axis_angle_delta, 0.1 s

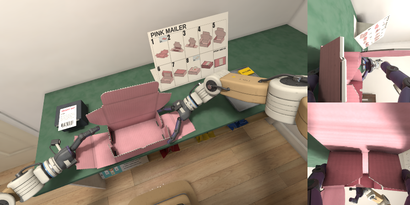R 437 -120 41, -5 84 -55, -100 -6 -1, 126, tips 0 -66 149, 0 85 139. L 443 129 110, 45 -87 -20, 2 -21 98, 100, tips 0 50 146, 0 -66 144. Base. Camera 179 -48 610, 55 -12 -83, -31 -95 -7

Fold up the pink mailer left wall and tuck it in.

right position: -0.2 0.7 -0.3; rotation: -0.12 0.97 0.19 0.8; gripper: 11.9; thumb: 0.0 2.9 0.4; index: 0.0 -4.9 1.1
left position: 0.0 -1.2 0.3; rotation: -0.90 -0.35 0.24 2.6; gripper: 8.7; thumb: 0.0 0.0 0.0; index: 0.0 2.6 0.3
base: 0.0 0.0 0.0
